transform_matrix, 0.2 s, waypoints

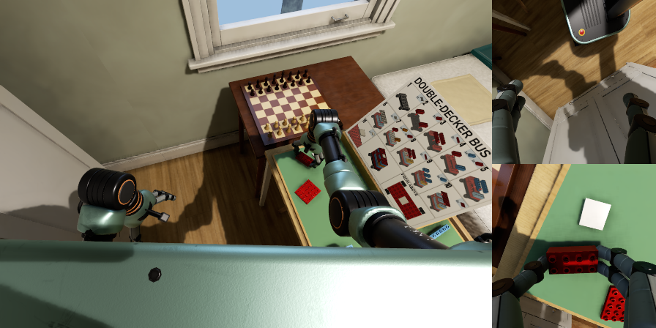R 552 -225 38, 0 0 -100, -61 -79 0, 57, tips 0 -39 145, 12 35 147, -12 35 147. L 258 257 196, 0 0 -100, -93 36 0, 126, tips 0 75 145, 12 -74 147, -12 -74 147. Base. Camera 117 2 816, 46 1 -89, 2 -100 0
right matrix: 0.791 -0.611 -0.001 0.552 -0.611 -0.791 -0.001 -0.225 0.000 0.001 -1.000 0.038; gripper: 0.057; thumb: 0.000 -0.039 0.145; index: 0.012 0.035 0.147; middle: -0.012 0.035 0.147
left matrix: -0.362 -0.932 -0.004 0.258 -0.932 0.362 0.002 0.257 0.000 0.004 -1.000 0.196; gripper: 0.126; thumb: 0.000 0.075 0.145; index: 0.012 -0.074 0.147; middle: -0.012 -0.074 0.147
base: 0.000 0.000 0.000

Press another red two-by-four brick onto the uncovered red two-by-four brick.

right matrix: 0.812 -0.583 -0.002 0.544 -0.583 -0.812 -0.002 -0.226 0.000 0.002 -1.000 0.069; gripper: 0.042; thumb: 0.000 -0.006 0.135; index: 0.012 0.009 0.140; middle: -0.012 0.008 0.140
left matrix: -0.362 -0.932 -0.004 0.258 -0.932 0.362 0.002 0.257 0.000 0.005 -1.000 0.196
